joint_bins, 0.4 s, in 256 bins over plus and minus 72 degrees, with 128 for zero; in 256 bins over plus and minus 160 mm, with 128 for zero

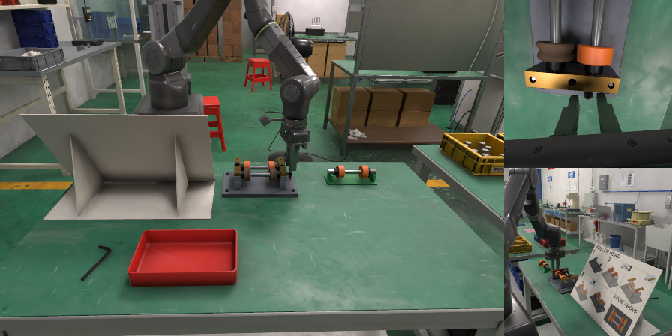R joints -49 60 74 0 46 -45, 489 389 64, 0 0 -100, -100 -7 0, 22. Torso joints 532. Base. Camera 1335 141 504, -88 13 -46, 14 99 2

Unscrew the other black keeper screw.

130 118 133 128 131 173 56 128 128 128 128
